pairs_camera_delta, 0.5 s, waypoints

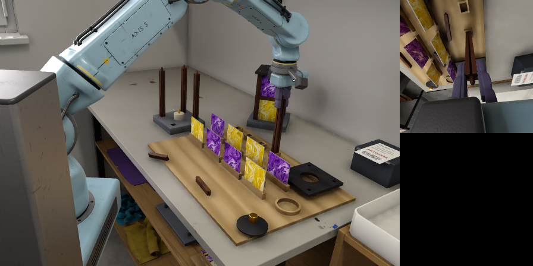R 222 -83 967, -3 91 42, 87 -18 45, 15. Base. Camera 504, 3 -91 -42

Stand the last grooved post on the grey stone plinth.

position x=-7 y=-72 z=-28 grip=-7 | base forward=+0 left=+0 turn_left=+0.0
